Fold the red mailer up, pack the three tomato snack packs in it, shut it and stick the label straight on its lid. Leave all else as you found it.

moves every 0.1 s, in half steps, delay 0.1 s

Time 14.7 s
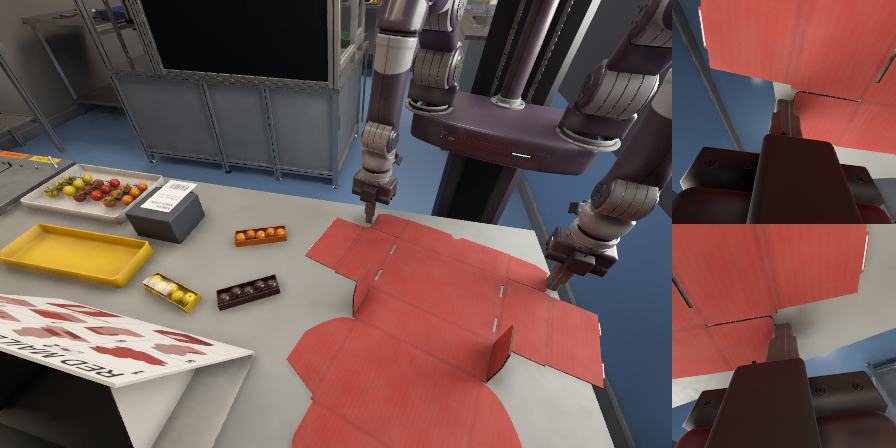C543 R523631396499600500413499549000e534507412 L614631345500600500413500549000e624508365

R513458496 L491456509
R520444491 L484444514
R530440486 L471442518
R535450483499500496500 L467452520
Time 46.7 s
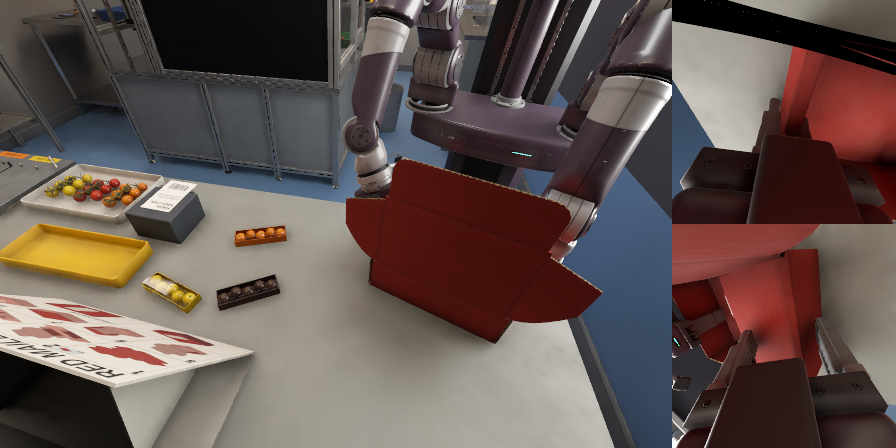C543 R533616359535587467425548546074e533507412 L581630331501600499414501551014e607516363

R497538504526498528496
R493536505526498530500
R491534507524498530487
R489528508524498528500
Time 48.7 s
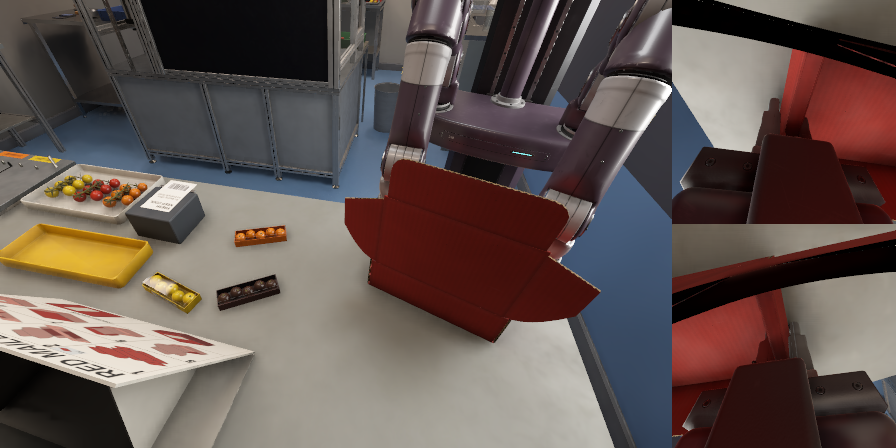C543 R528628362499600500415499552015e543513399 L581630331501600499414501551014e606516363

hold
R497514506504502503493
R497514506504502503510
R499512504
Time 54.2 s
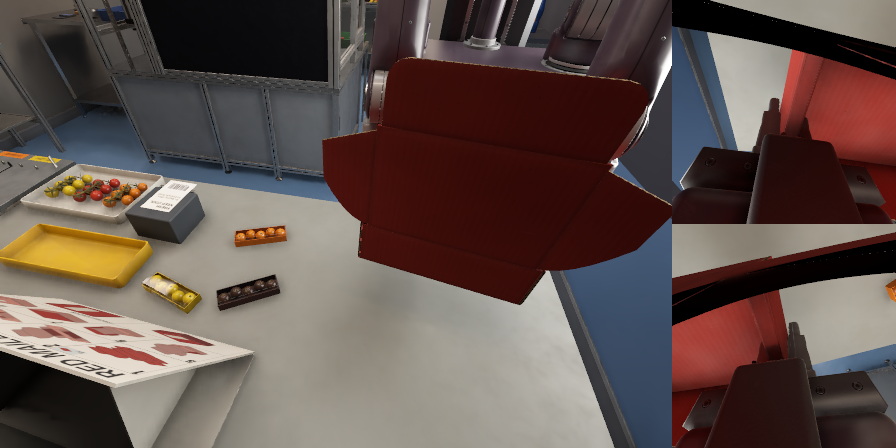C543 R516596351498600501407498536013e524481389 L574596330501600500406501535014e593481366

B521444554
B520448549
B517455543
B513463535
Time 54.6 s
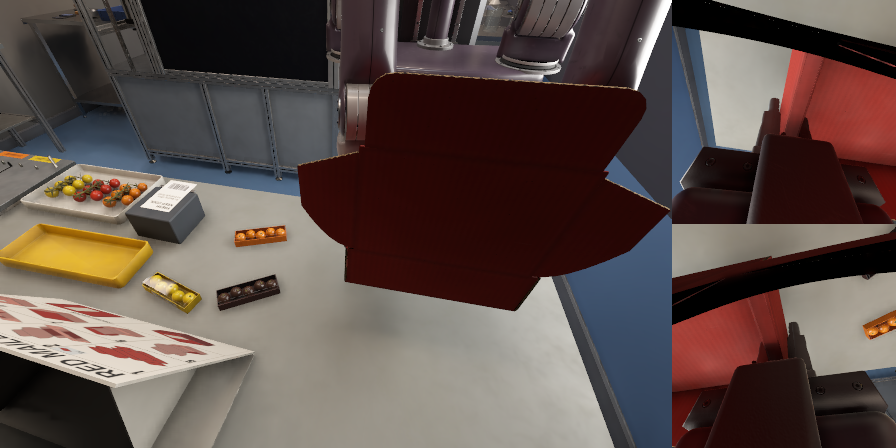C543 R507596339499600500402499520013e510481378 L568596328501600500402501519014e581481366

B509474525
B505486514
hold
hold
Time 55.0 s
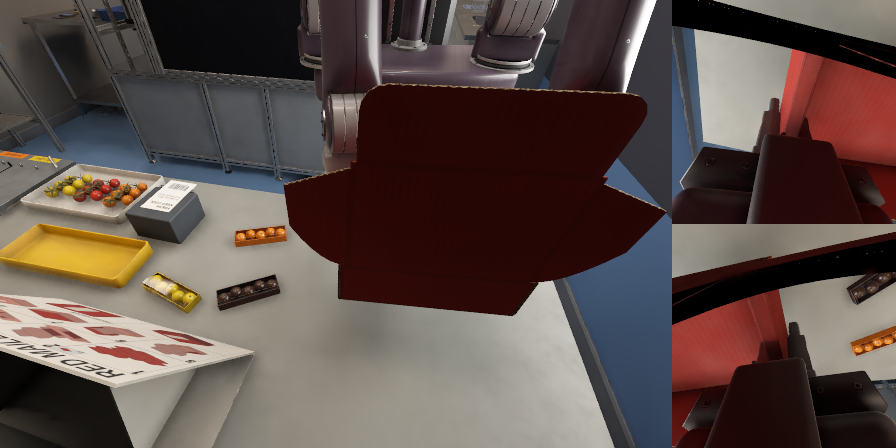C543 R504597333499600500401499512013e503480372 L565596327502600500401502511014e576481366

hold
hold
hold
hold
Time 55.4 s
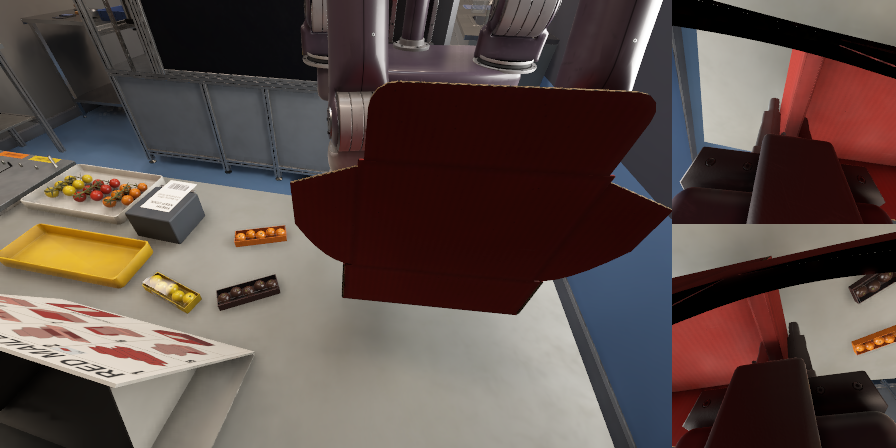C543 R505596333498600500401498512013e503480372 L567596327501600500401501511014e575481366

hold
hold
R505532523500500500500 L502532527500498500500
R506566541500498500500 L503564549
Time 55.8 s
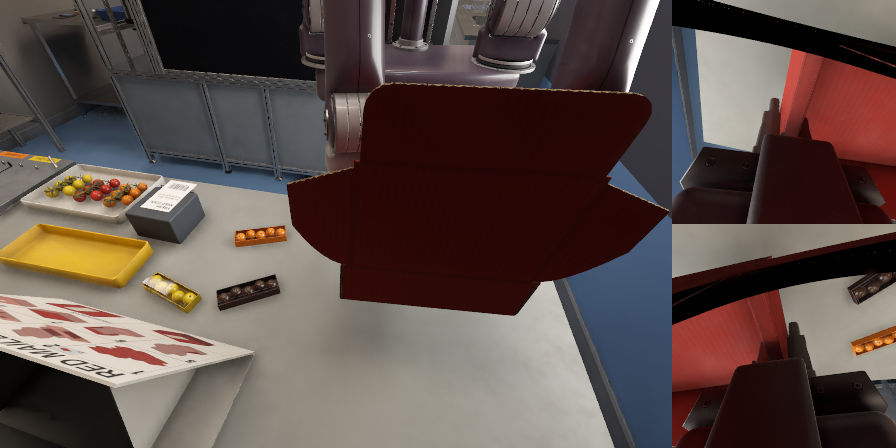C543 R505596333498600500401498512013e503480372 L566596327501600500401501511014e575481366

R506578545 L502576555
R506576543498498502500 L501574553498498500500
R507580539 L501578551
R507580533500498502500 L500578542
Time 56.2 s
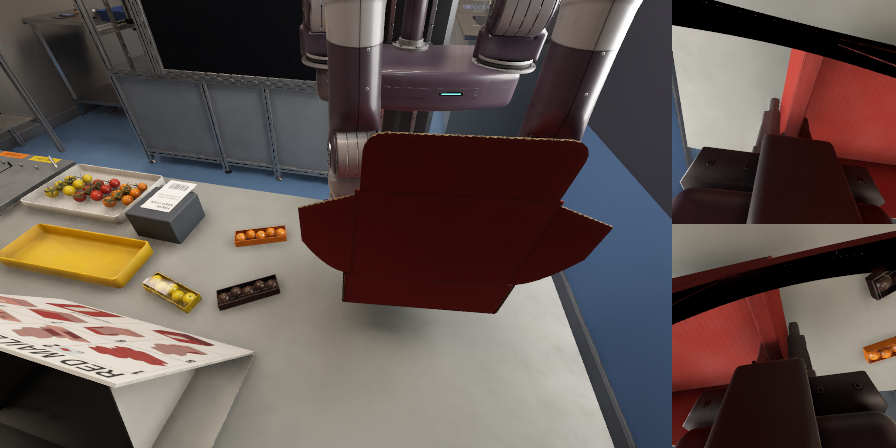C543 R506612342499600500400499510013e505490368 L567612338501600500400501509014e574490363

R505564521 L498564526500500500500
R505548511 L496550514
R505530505 L495530507
R504516501 L495514503
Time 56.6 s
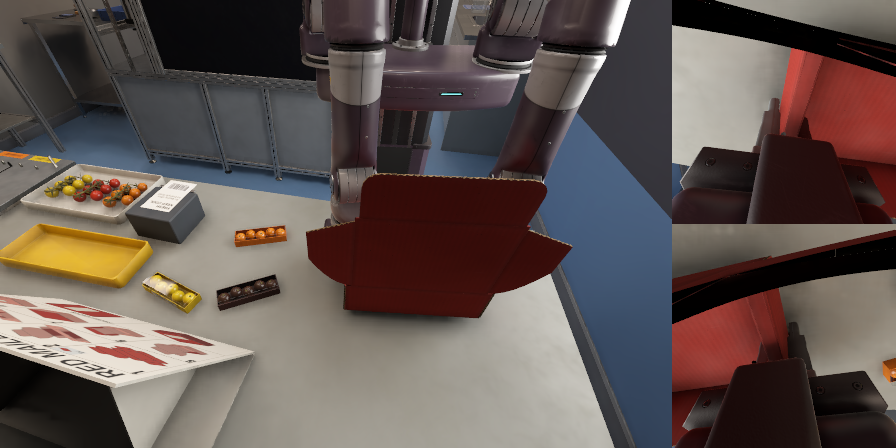C543 R506627347499600501400499509013e506502365 L568627344500600501400500507014e572502360

R504506499 L496506501
R504496499498500502513 L496496499498502500513
R504458499498500500500 L498460498500502502500
R502418502499500496500 L500422498499502504500
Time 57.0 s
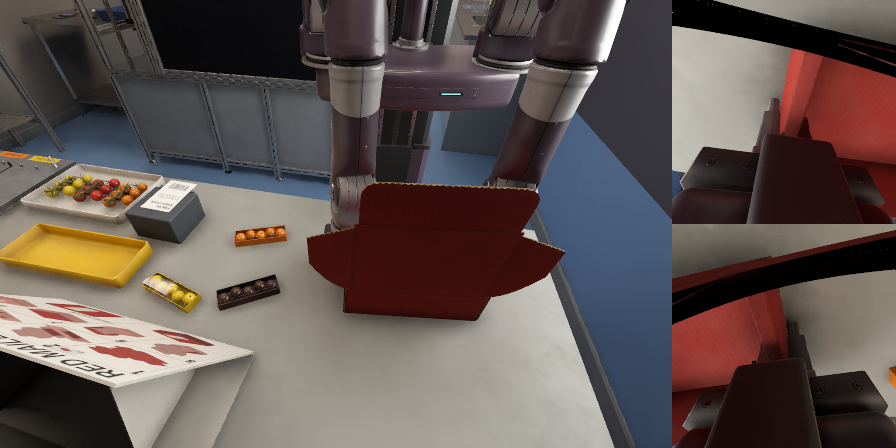C543 R507630348499600500400499508024e506504364 L568629344500600500400500508024e572504360

R499396504 L502398500
R499398504 L502398502
R500440502 L502438502
R500482500502500500474 L500482500502500500474
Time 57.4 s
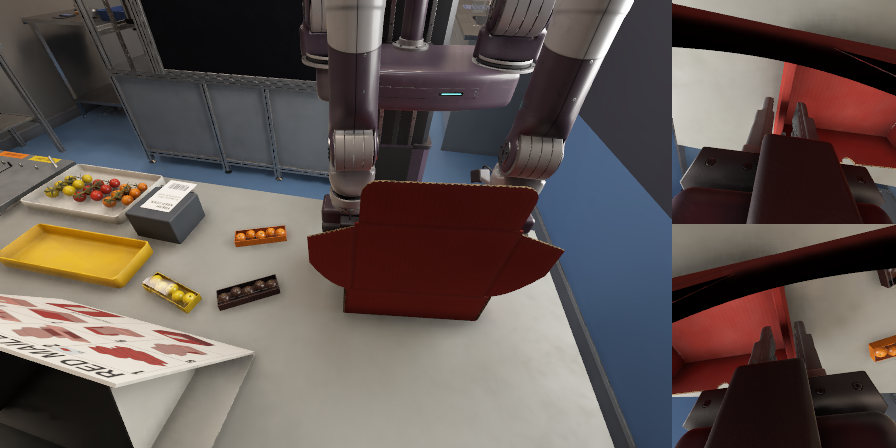C543 R507610348501600499400501508026e505486370 L568610344499600500400499508027e574487365

R500504498 L498504498
R502510498 L498510498
R502510502 L498510502
R501508504 L497508504
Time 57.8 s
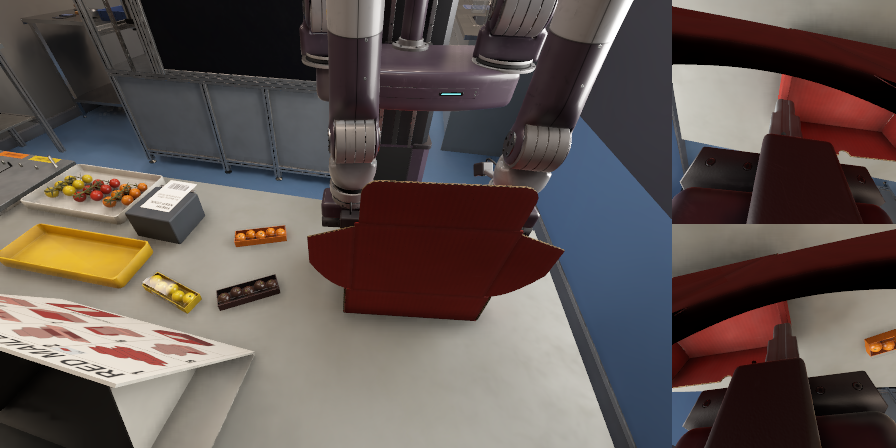C543 R507609347501600500400501508000e505486370 L567609343498600501400498508000e574486366

R501508504 L499506504
R501508504 L500508502
R500508502 L500510502
R500510502 L500512502
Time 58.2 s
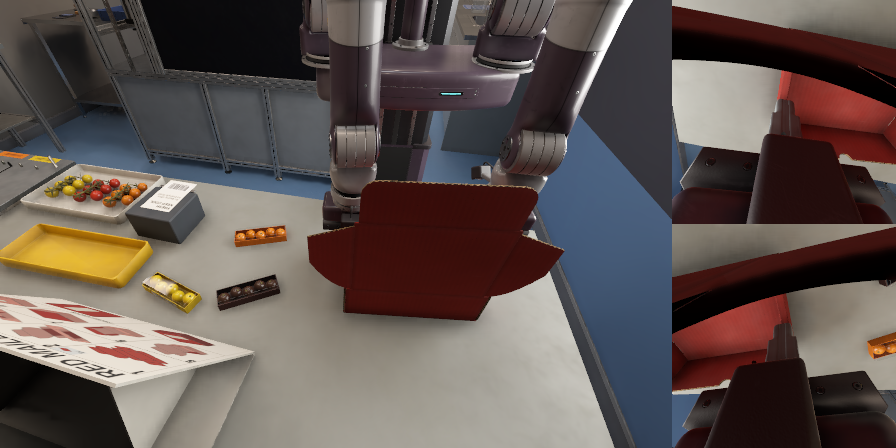C543 R507611347501600499400501508000e505487370 L567611344498600500400498508000e574487365

R500514502 L502514502
R500516502 L502516502
hold
hold
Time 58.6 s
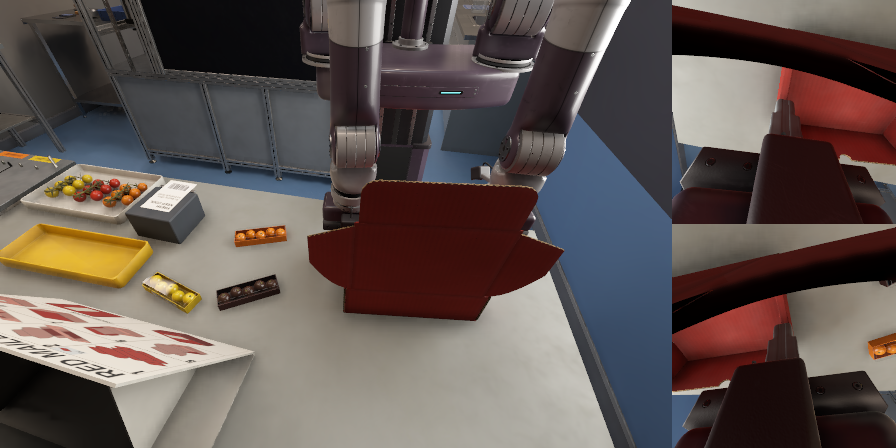C543 R507611347501600499400501508000e505488369 L567611344498600500400498508000e574488365

hold
hold
R500488502 L502490502
R495464505502502500540 L506464499500504500540
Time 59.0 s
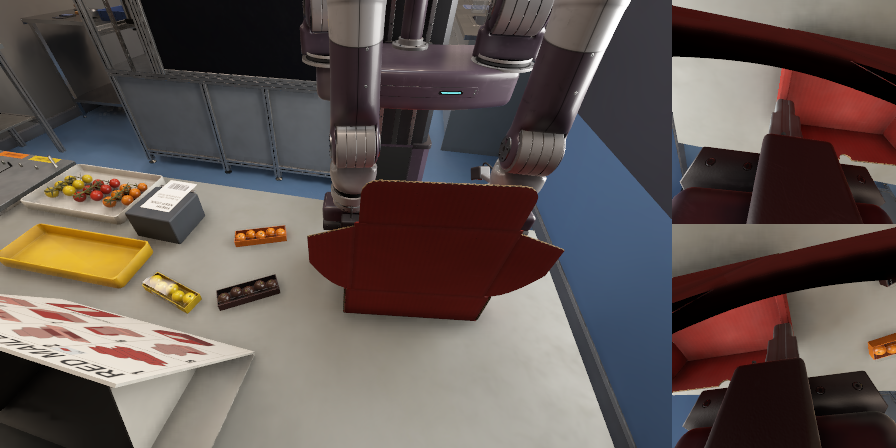C543 R507611347501600499400501508000e505488369 L567611344498600500400498508000e574488365

R479452519500508500540 L522456487491520507540
R460460541500516500540 L539464481484536514540
R448480551500534500533 L550472477479546517524
R442498550500550500500 L551476471479548517500
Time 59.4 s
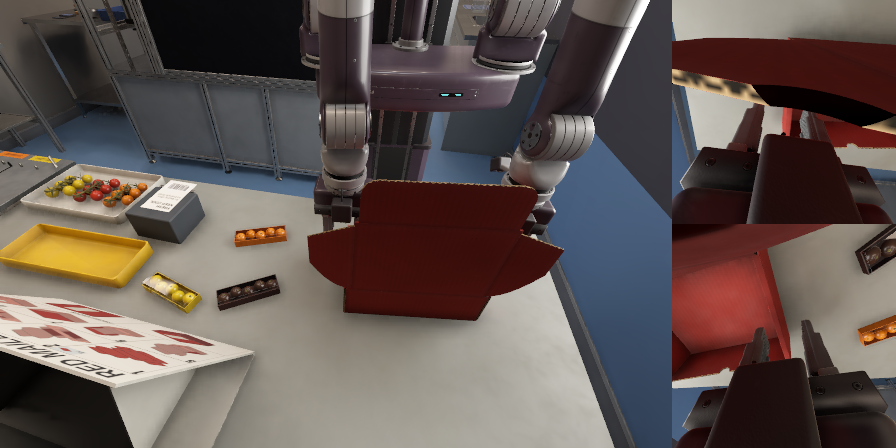C543 R502604351501600500401501515042e501480374 L572604341493600495403494523046e580482368

R439510548502558502500 L547478464479550517500
R439514546502560502500 L542480460479550517500
R441518548502560500500 L539482453479550517500
R440518550500558500500 L535482452479548517500
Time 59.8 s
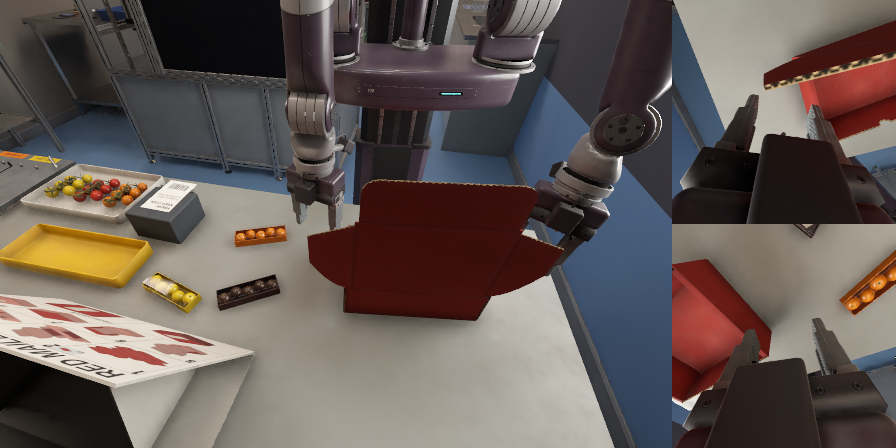C543 R490605362501600500415501553066e491479375 L582599332475596485419488558061e595484376

R440518552500560500500 L535480452477548519500
R440518552500560500500 L535480452477548519500
R442520550502558502500 L523480449477546517500
R443520548502558502500 L510480447477546517500
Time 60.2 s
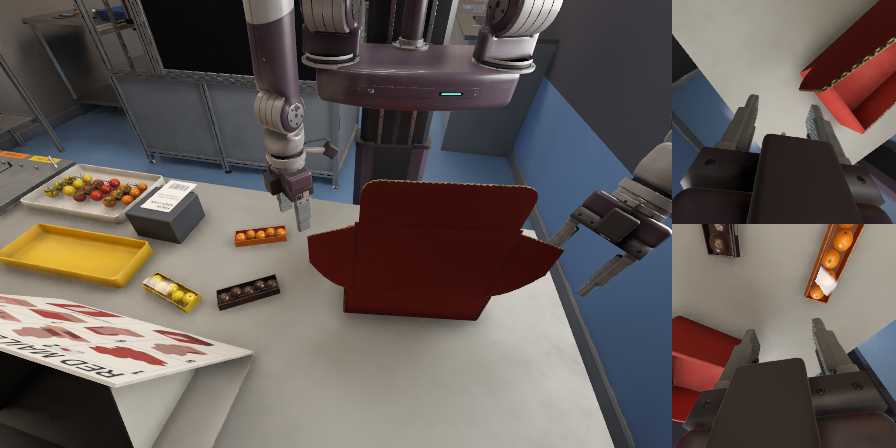C543 R477609372502600500447501585066e480483384 L590595322456588483447490585061e605491375

R452516540500548502500 L494482455482538514500
R465512531500536500500 L484486469486528510500
R483506520500520500500 L488492488493514507500
R495502509
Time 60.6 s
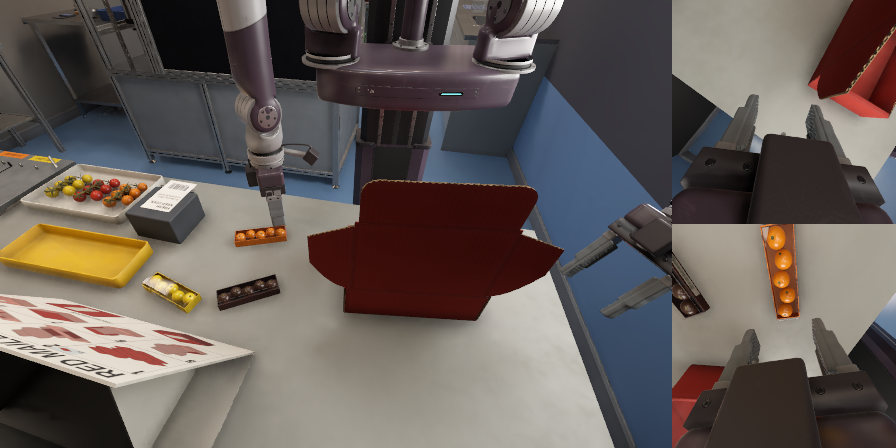C543 R466612380502600500480501598066e471486390 L590592312443581487475498597061e609498369

L500498502
hold
R498502502
R474516496
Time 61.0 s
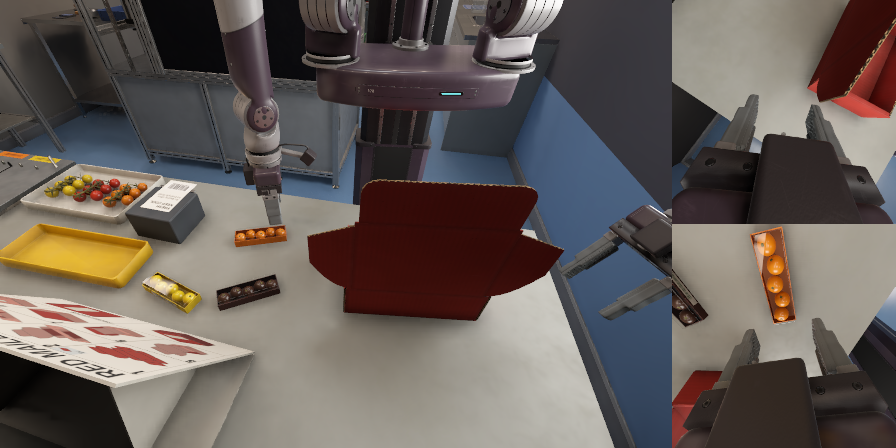C543 R465613381501600500483501599066e470486391 L589591311442580487477499597061e610499369

R449534489
R451554489500500502500
R467566493500500502484
R484558498
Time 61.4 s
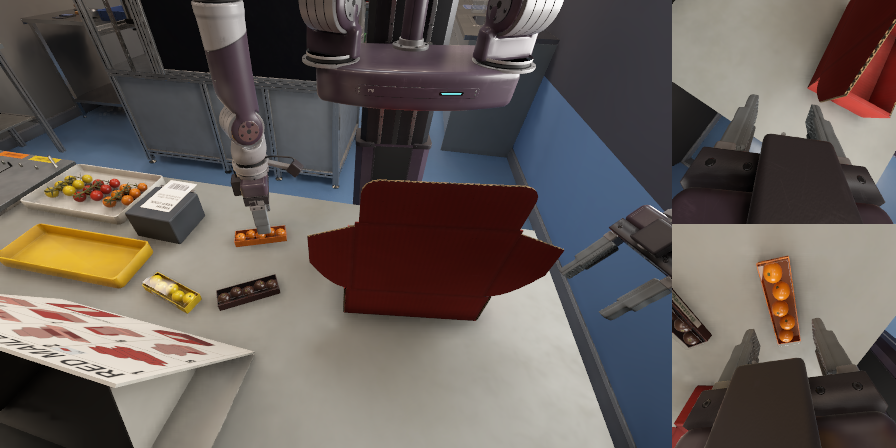C543 R458620379501600500483500599066e463494388 L589591311442580487477499597061e610499369

R496542501500500502480 L502498502
R502522502
R502512502
hold
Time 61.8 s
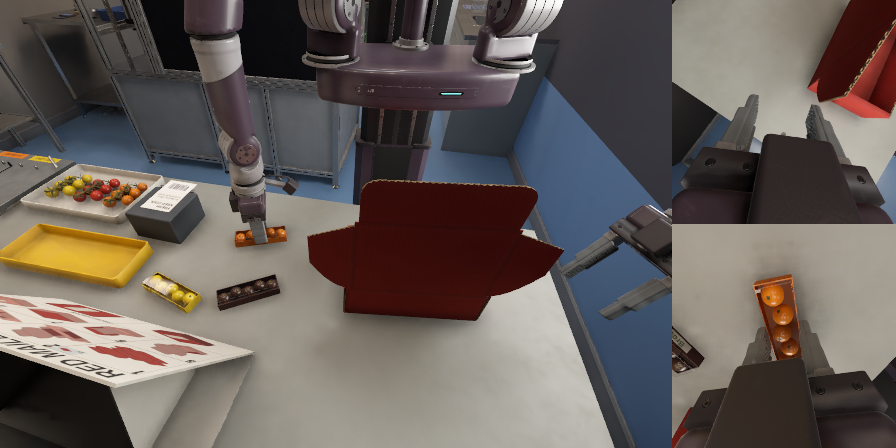C543 R455629379500600500483500599037e461502386 L589591312442580487477499597061e609499369

hold
hold
R502510502
R502490502
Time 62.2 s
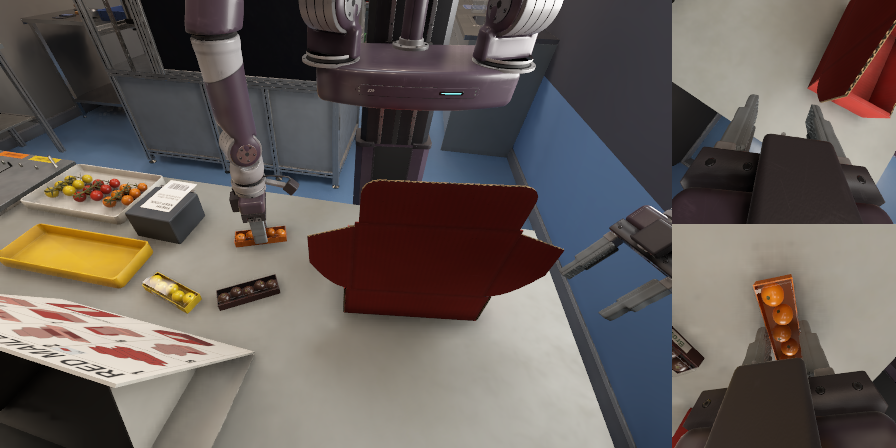C543 R455629379500600500483500599037e461502386 L589591311442580487477499597061e609499369

R508466501
R544444492
R589436484500498500500
R612436480500480500500
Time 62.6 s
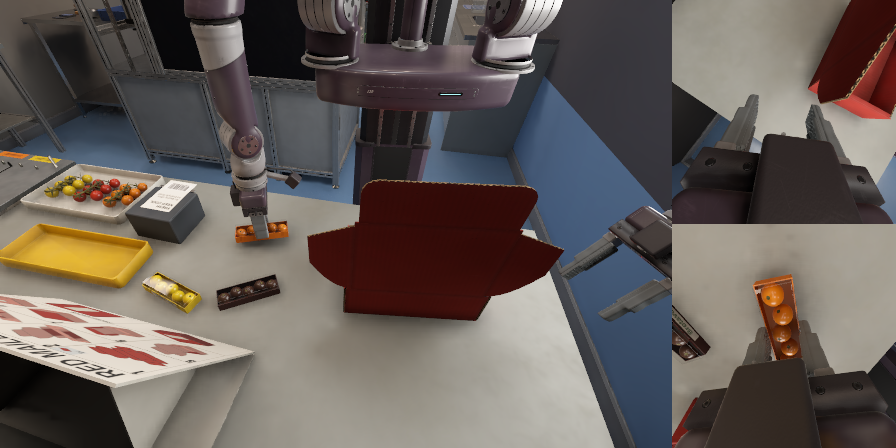C543 R459622377500600500483500599037e465495386 L589591311442580487477499597061e609499369

R618436476500460498500
R615438472501448496500
R611442471501444496500
R597458473500450498500
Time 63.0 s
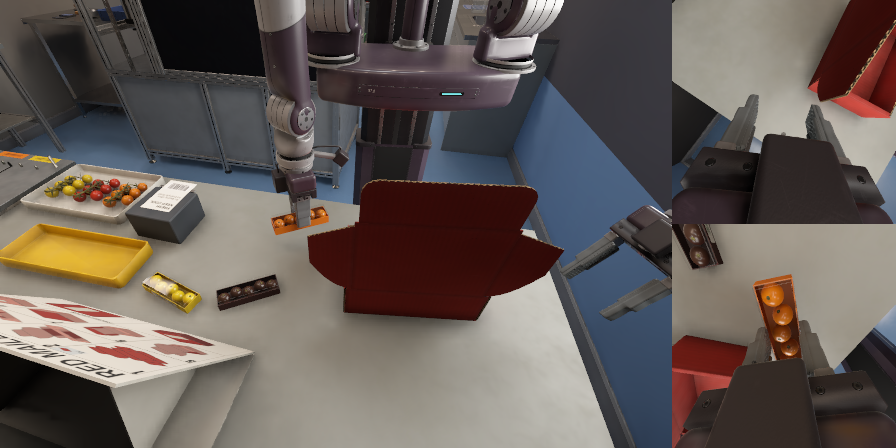C543 R484609372499600500459500591037e486482381 L589591311442580487477499597061e609499369

R580474475500460498500
R572480474500466498500
R564482475500470498500
R558490478500472498500
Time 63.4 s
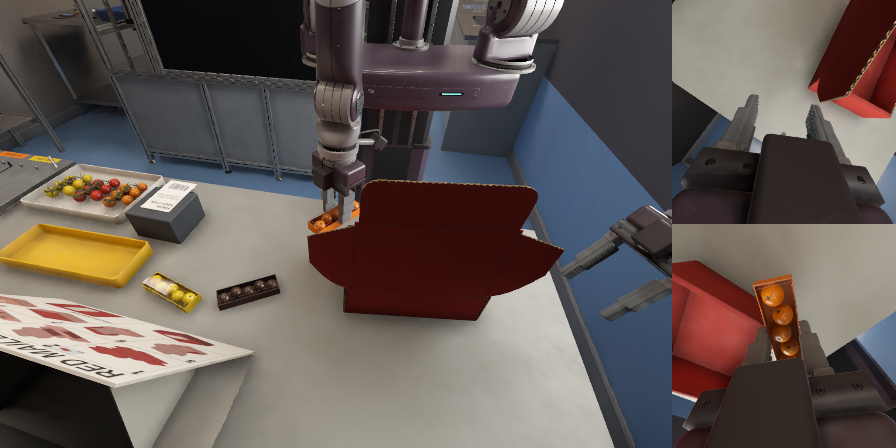C543 R503602366500600500432500573037e503476375 L589591311442580487477499597061e609499369

R551494479500474498500
R548494478500478500500
R548494478500478500500
R562496475500470500500
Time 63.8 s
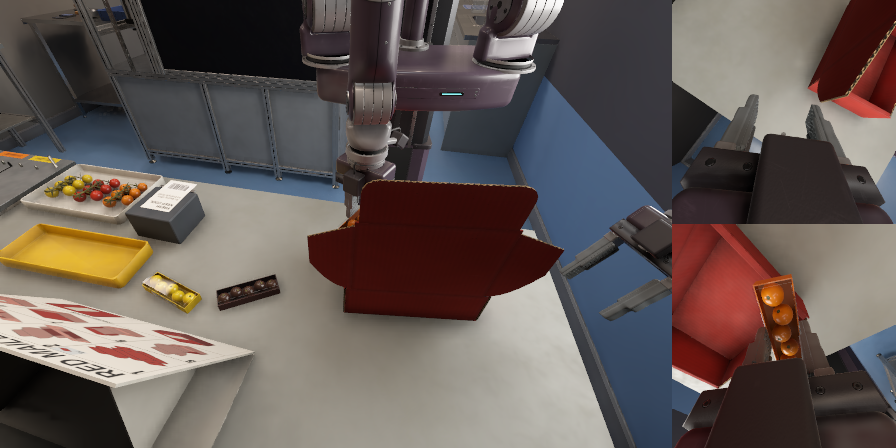C543 R515601361500600500419500559037e512475375 L589591311442580487477499597061e609499369

R592500463498456500500
R613504456498446498500
R622510455500442498500
R611512459500452498500
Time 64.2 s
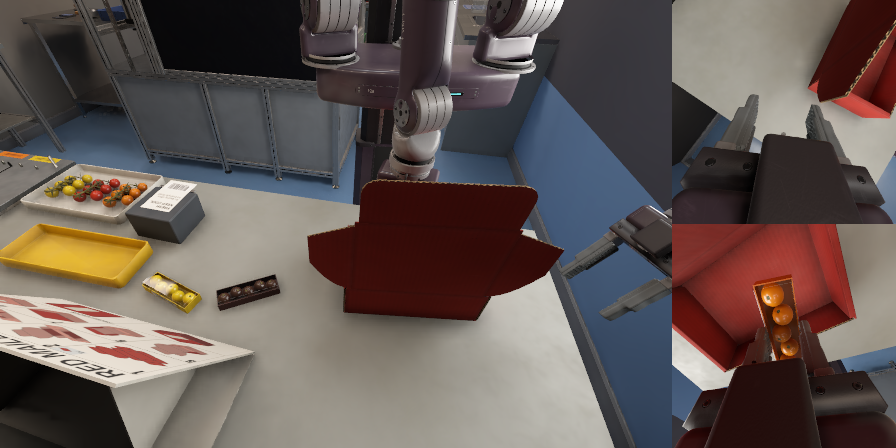C543 R533601353500600500405500531037e525479376 L589591311442580487477499597061e609499369

R587510470498472498500
R555506482499488496500
R523502495
R504500501
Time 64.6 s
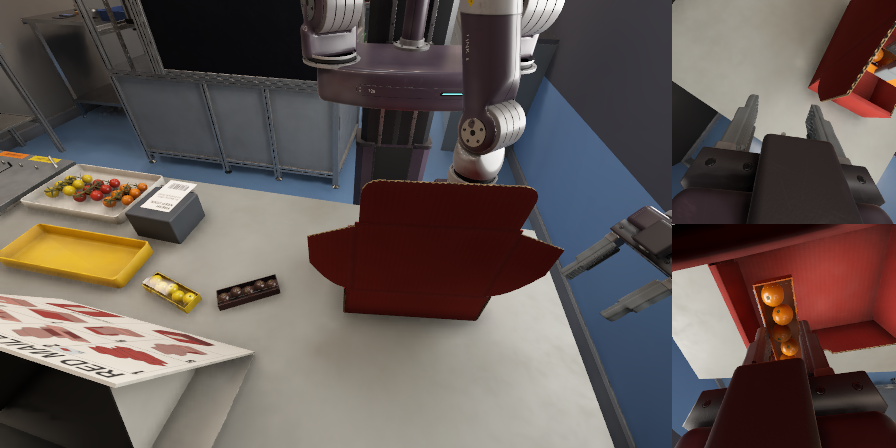C543 R553604346500600500400500508037e535486377 L589591311442580487477499597061e609499369

hold
hold
hold
hold
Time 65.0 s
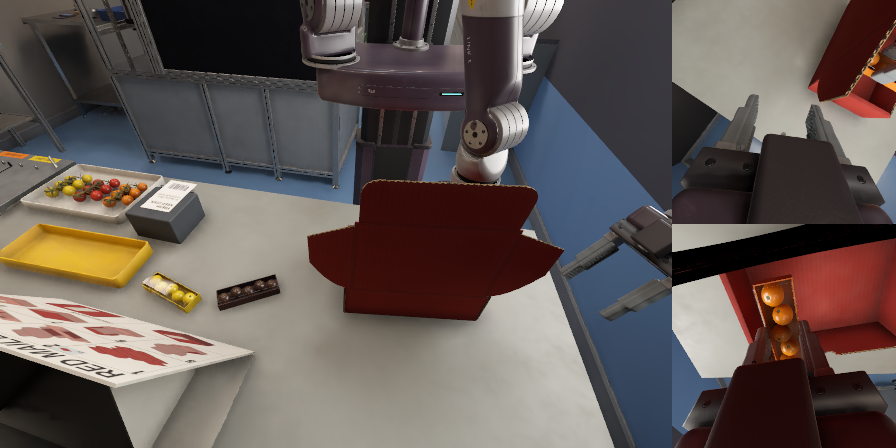C543 R553604345501600500400501507037e535486377 L589591311442580487477499597061e609499369

R495498503
hold
hold
R497498504
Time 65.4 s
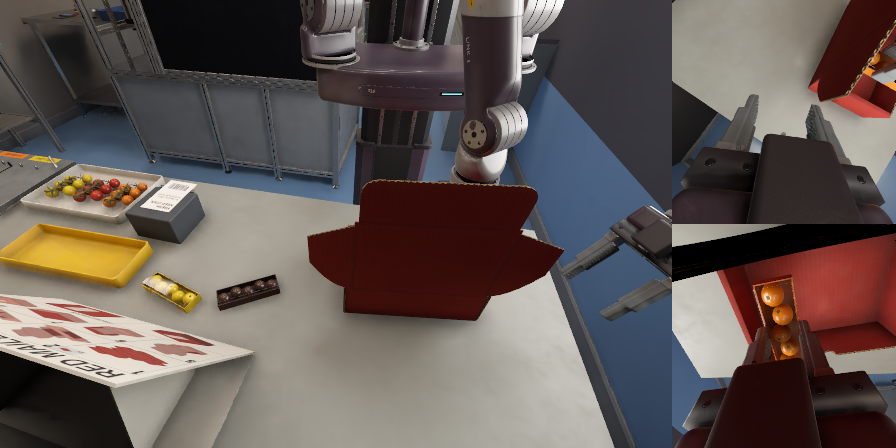C543 R553604346501600500400501507037e535486377 L589591311442580487477499597061e609499369

hold
R498502502
R498534498
R499572494
R499590496
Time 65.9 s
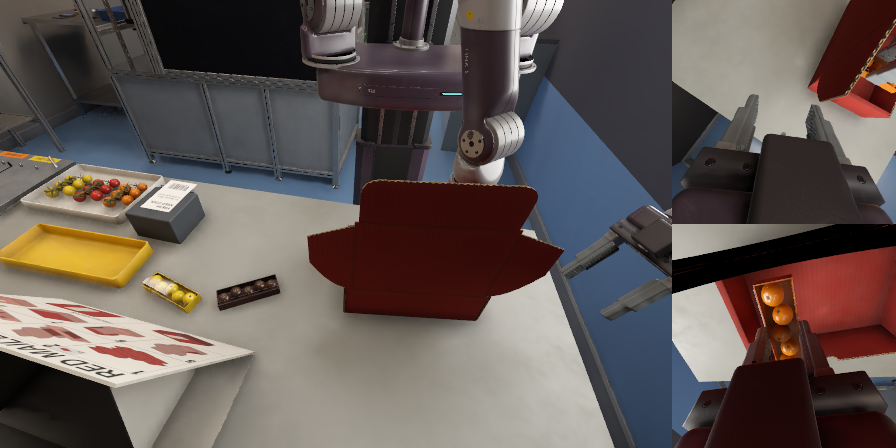C543 R553609345500600501400500507037e536489376 L589591311442580487477499597061e609499369

R498586498498500500500
R498562502
R497536504
R497514504
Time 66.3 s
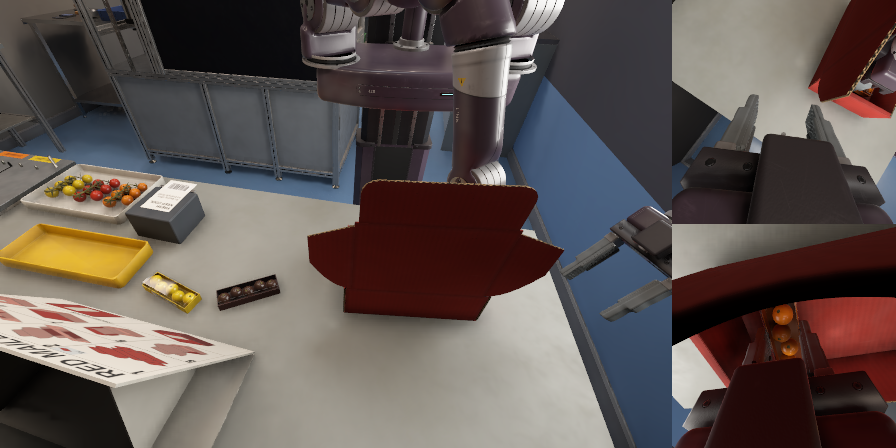C543 R553626344500600500400500507037e538505372 L589591311442580487477499597061e609499369

R498504502500500500511
R500498502500500500500
hold
R498498502
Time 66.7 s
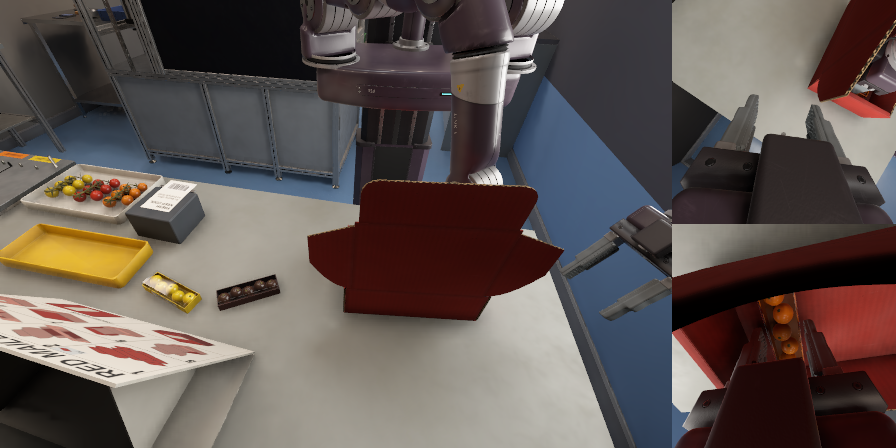C543 R553627345500600500400500507048e538507371 L589591311442580487477499597061e609499369

R498494502
R498462502
R498422502
R500404502
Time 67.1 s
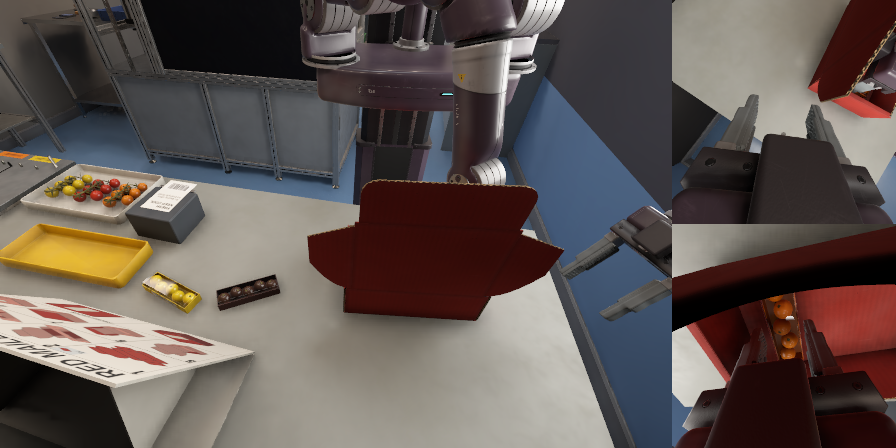C543 R553621344500600500400500507048e538503372 L589591311441580487477499597061e609499369

R493406503500500500518
R448434509500506500500
R399466514502516500500
R372484518502530500500
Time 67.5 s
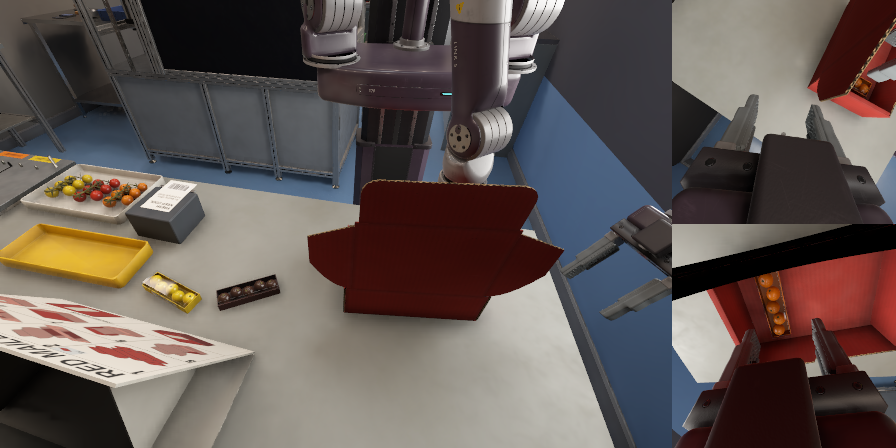C543 R546605346501600499401501511066e533487375 L589591311441580487477499597061e609499369

R368490520502544502500
R370494522502550502500
R371496524500552502500
R371498524500554502500
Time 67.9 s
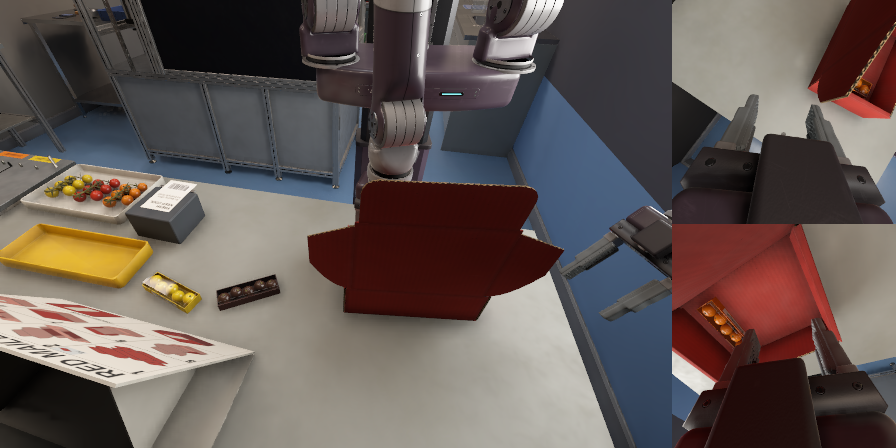C543 R518603349501600500409501542066e515480372 L589591311441580487477499597061e609499369

R370500520502552502500
R370510508502552502500
R372520492500552502500
R378530475500552502500
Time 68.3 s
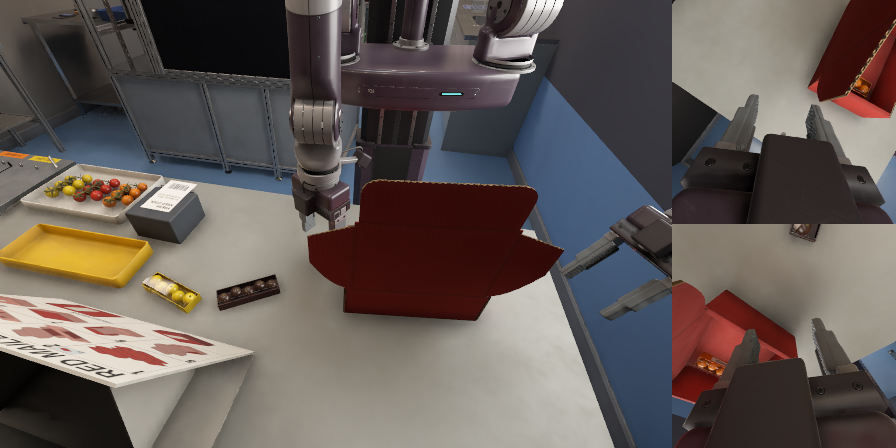C543 R490605352501600500432501573066e495479371 L589591311442580487477499597061e610499369

R384536461502552502500
R406532462500542502500
R433524472500530502500
R464512487500518502500
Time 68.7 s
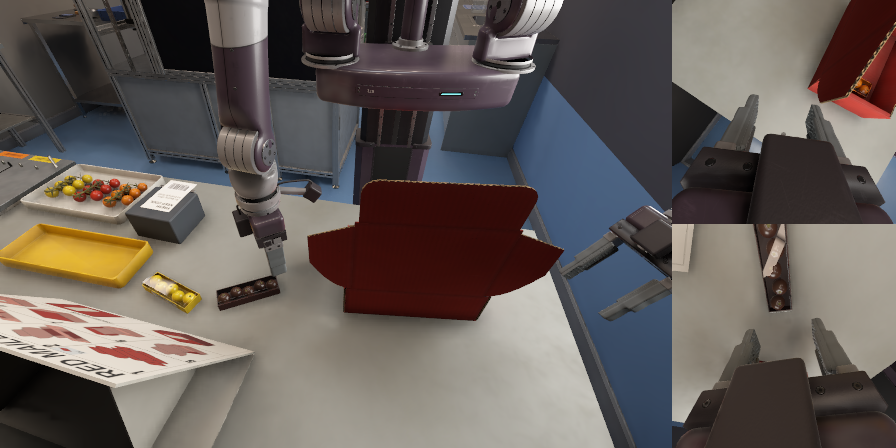C543 R468612344501600500460500592066e477488369 L589591311442580487477499597061e610499369

hold
R498498500
hold
R496502499
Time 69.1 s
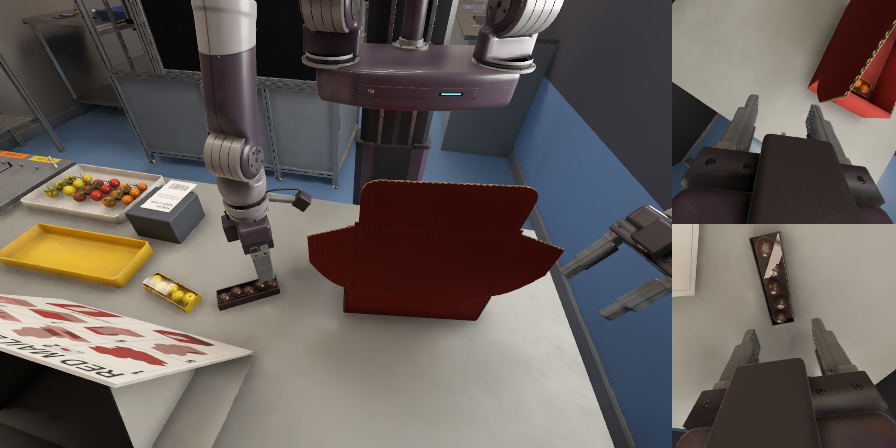C543 R465613343500600500465500594066e474491369 L589591311442580487477499597061e609499369

R477518491
R457536478500502500500
R459552478
R472564486498502500492
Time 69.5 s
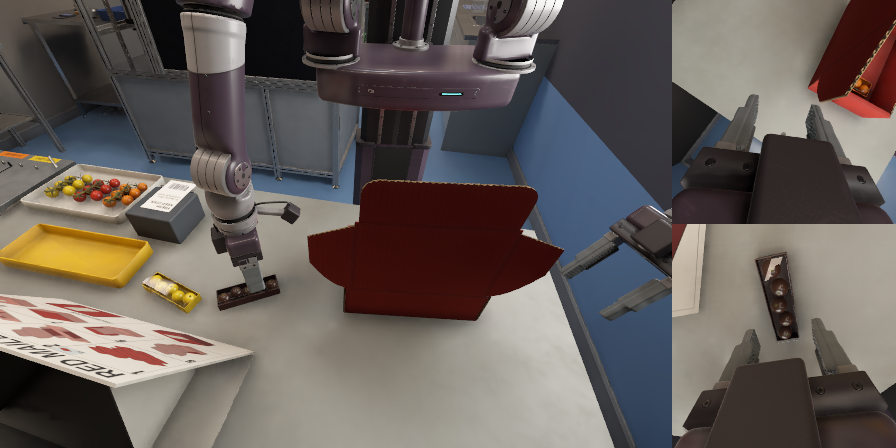C543 R459618340500600501466499594066e471496368 L589591311442580487477499597061e609499369

R487560494
R496544501498500502485
R499522504
R502506502498500502486
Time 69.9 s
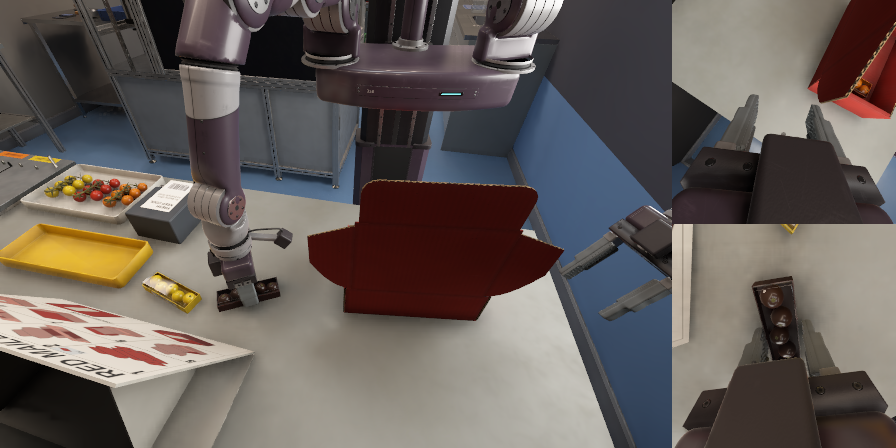C543 R456630338500600500467500594044e468509366 L589591311442580487477499597061e609499369

hold
R500496502500500500500
R500476502
R504452503
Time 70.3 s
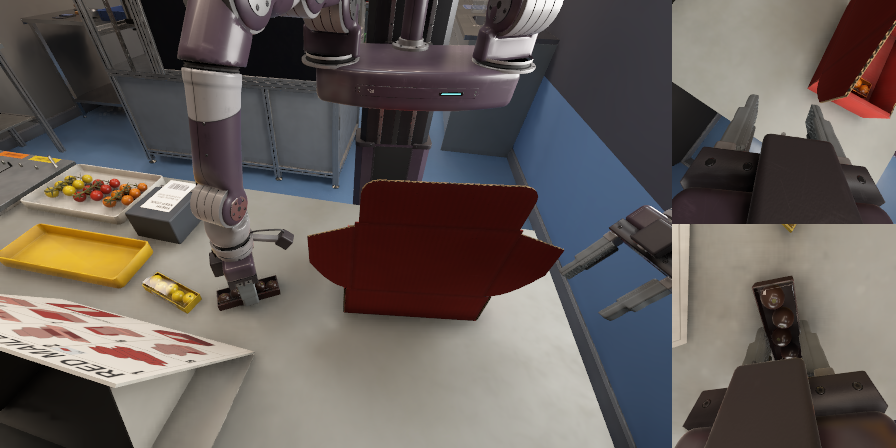C543 R456630338500600500467500594037e468509366 L589591311442580487477499597061e609499369

R537436521500500500504
R575428543502496500500
R594426552502476500500
R598428552502454498500
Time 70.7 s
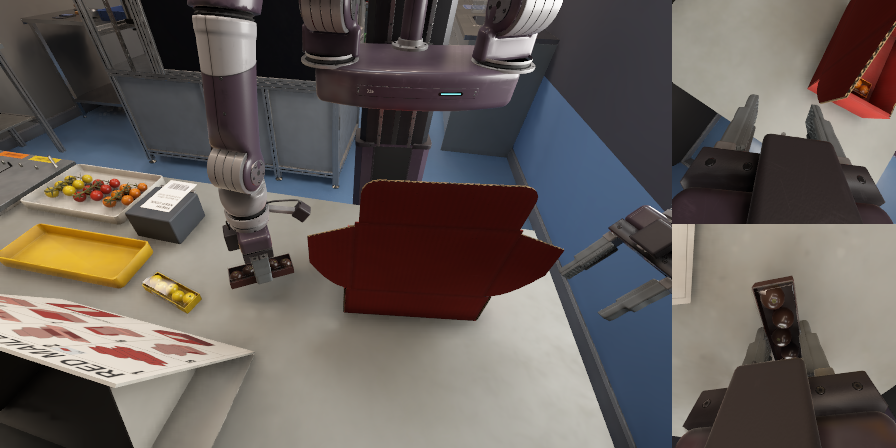C543 R467616344499600499463500593037e473495367 L589591311442580487477499597061e609499369

R604438547502444498500
R611450542502442498500
R619462533502440498500
R622474525502442498500
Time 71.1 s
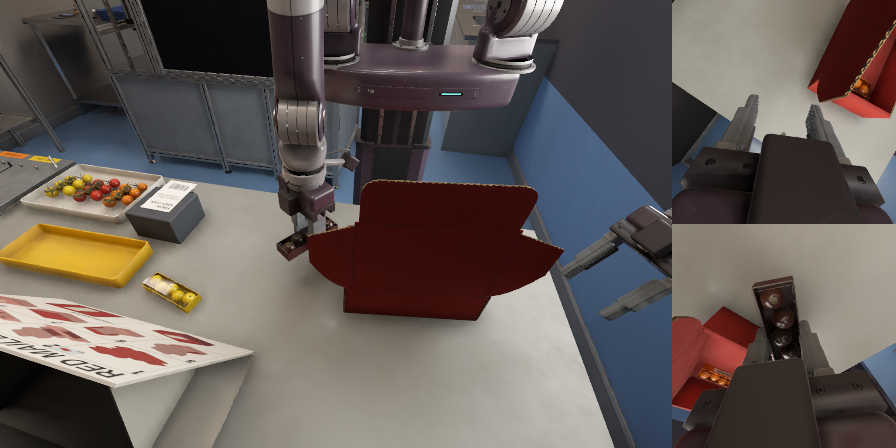C543 R490603352499600499429500570037e490480372 L589591311442580487477499597061e610499369

R627484514500440498500
R627494502500440498500
R626506484500440498500
R620516469501444496500
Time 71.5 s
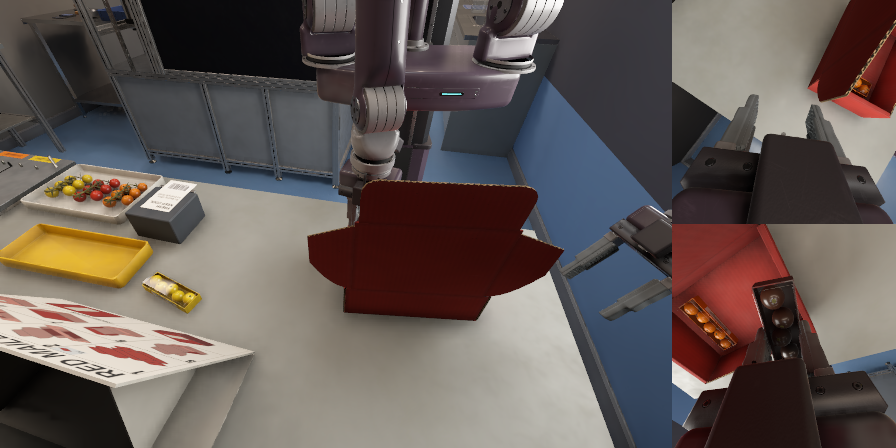C543 R518601354499600500405499533037e511476375 L589591311442580487477499597061e609499369

R598516467501460496500
R572514476500478498500
R538508487
R512502498498498498500
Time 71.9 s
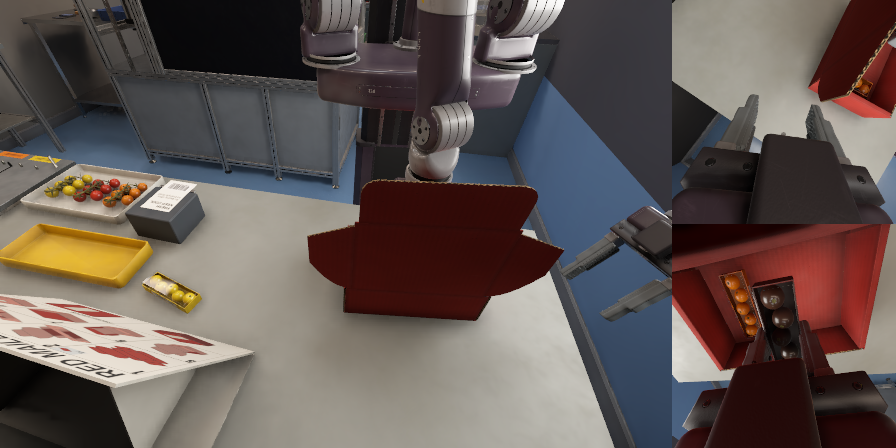C543 R537604347499600500400499508037e525483375 L589591311442580487477499597061e609499369

hold
R498498502
hold
hold
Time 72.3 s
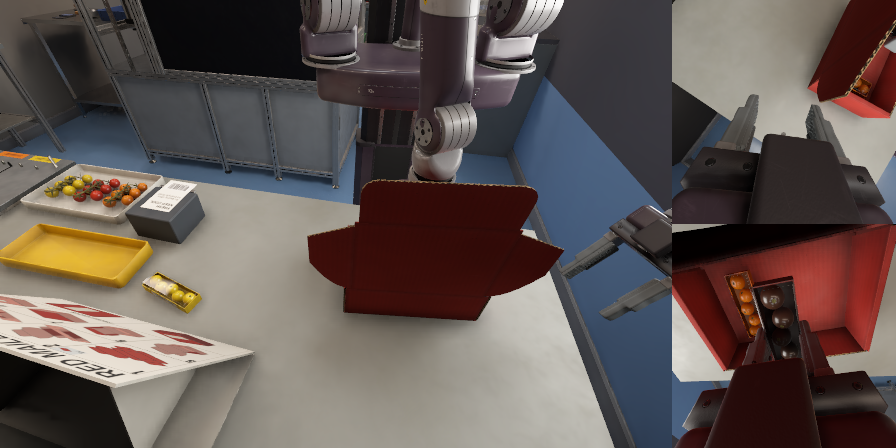C543 R537604347500600500400500508037e526484375 L589591311442580487477499597061e609499369

R498546498
R497592493
R497600493
R496586497
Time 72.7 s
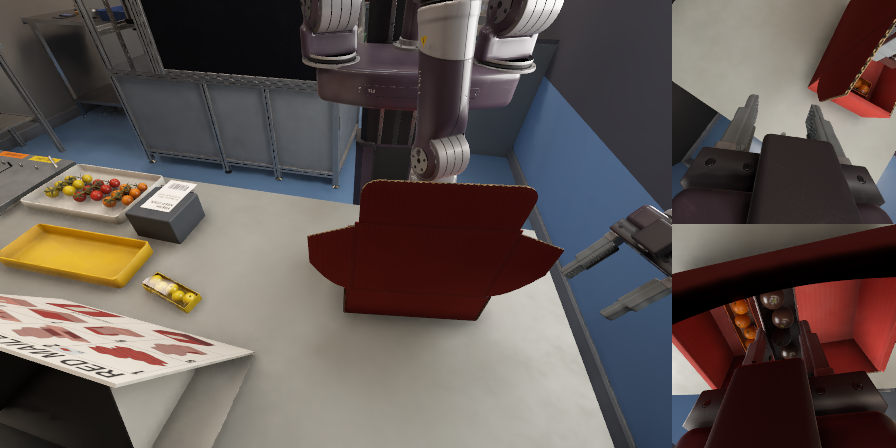C543 R537617346500600501400500507037e527493371 L589591311442580487477499597061e609499369

R498560502
R497534504
R497514504
R498504502500500500511
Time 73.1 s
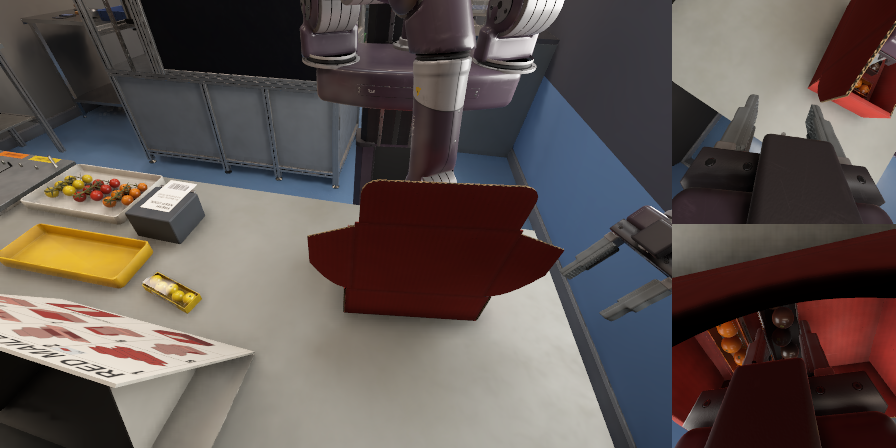C543 R537629346500600500400500507037e528505368 L589591311442580487477499597061e609499369

hold
hold
hold
R497490504
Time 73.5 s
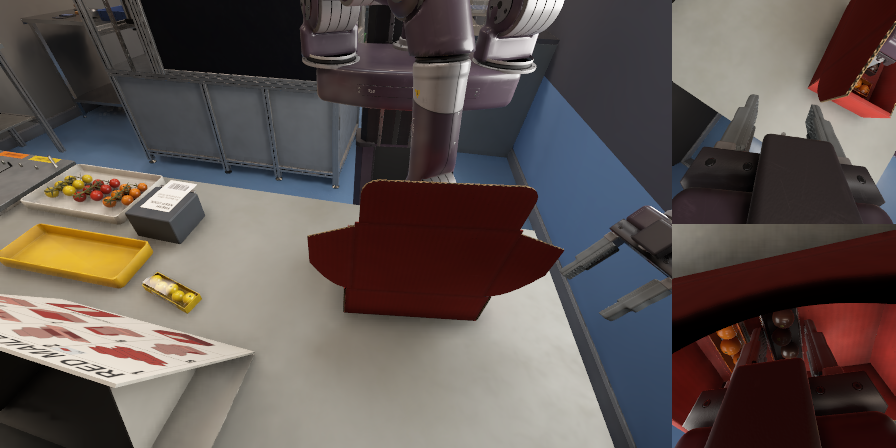C543 R537629345500600500400500507048e528506368 L589591311442580487477499597061e609499369

R499452504
R500412502
R498394502
R490398503500500500518
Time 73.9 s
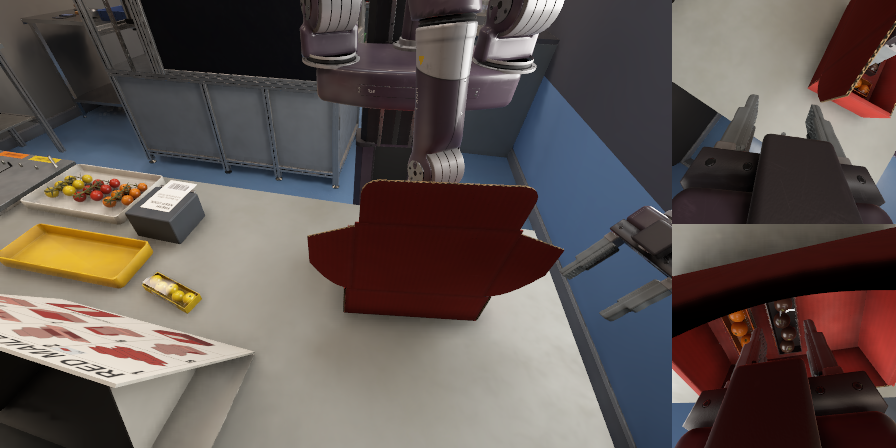C543 R537617345500600500400500507048e528497370 L589591311441580487477499597061e609499369

R448432511500498500500
R402466518502496500500
R380484519502484500500
R376488517500470500500
